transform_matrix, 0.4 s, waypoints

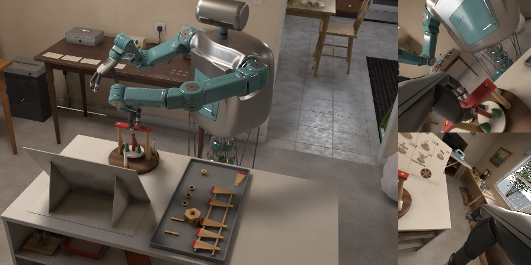R 484 -295 230, 0 0 -100, 100 0 0, 96, tips 15 -12 123, 21 106 124, 4 106 125. L 494 5 179, -1 -2 -100, 76 65 -2, 21, tips 15 -27 124, 21 -63 126, 4 -64 125. Base. Camera 1205 1465 1157, -50 -69 -53, -83 56 6
right matrix: -0.001 1.000 0.000 0.484 1.000 0.001 0.000 -0.295 0.000 0.000 -1.000 0.230; gripper: 0.096; thumb: 0.015 -0.012 0.123; index: 0.021 0.106 0.124; middle: 0.004 0.106 0.125
left matrix: -0.650 0.760 -0.009 0.494 0.760 0.650 -0.017 0.005 -0.007 -0.018 -1.000 0.179; gripper: 0.021; thumb: 0.015 -0.027 0.124; index: 0.021 -0.063 0.126; middle: 0.004 -0.064 0.125
base: 0.000 0.000 0.000

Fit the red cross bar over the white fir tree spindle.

left matrix: -0.650 0.760 -0.008 0.494 0.760 0.649 -0.017 0.005 -0.008 -0.017 -1.000 0.177; gripper: 0.028; thumb: 0.014 -0.023 0.125; index: 0.021 -0.067 0.126; middle: 0.004 -0.068 0.125
